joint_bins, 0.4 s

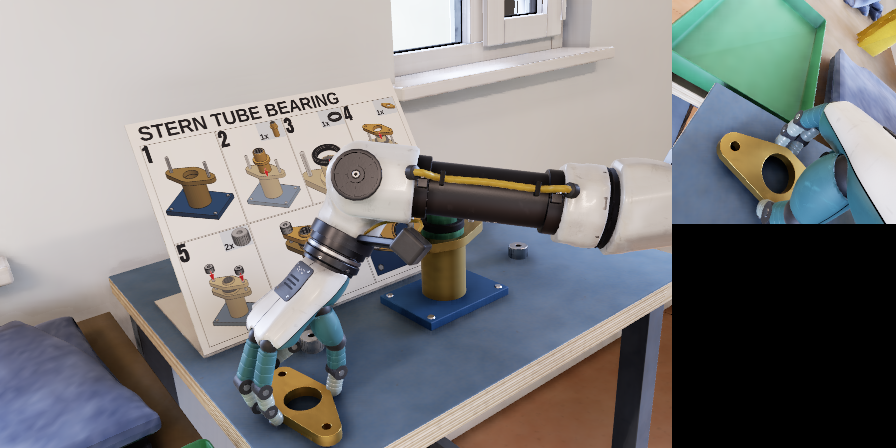R joints 16 -4 83 20 -70 -42, 509 -132 15, -1 0 -100, 77 64 0, 53, tips 15 11 124, 24 79 125, 6 79 125, -10 43 56, -22 42 51. Torso joints 457. Base. Camera 340 350 383, 22 -91 -34, -98 -20 -9

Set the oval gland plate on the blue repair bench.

128 128 128 128 128 128 200 128 113 129 128 141 128 128 143 129 128 126 130 128 128 130 128 128 128 128
